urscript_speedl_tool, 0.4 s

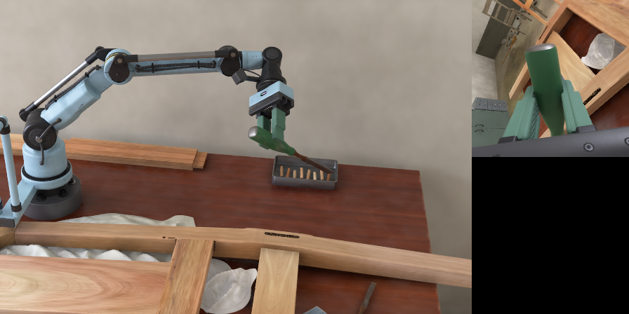R 97 868 1480, -1 48 -88, -68 64 36, 30. Camera 1947, 1 53 85, 100 -2 0

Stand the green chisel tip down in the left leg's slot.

speedl(in_tool([0.000, -0.046, 0.036, 0.22, 0.20, -0.51]), a=5)
rq_move(255)
